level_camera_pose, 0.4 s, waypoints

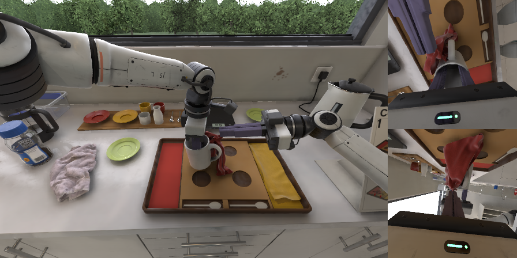R 92 302 359, -96 22 15, -16 0 -99, 1. L 12 387 344, 1 100 0, -16 0 -99, 36. Base. Head -3 39. Camera 466, 0 63 78, 100 0 0
R523575340404522515484500401001 L503597336501600500484500401036 B500500500 E500500

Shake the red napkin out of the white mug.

R523575340404522516483500401000 L503597336501600500484500401070
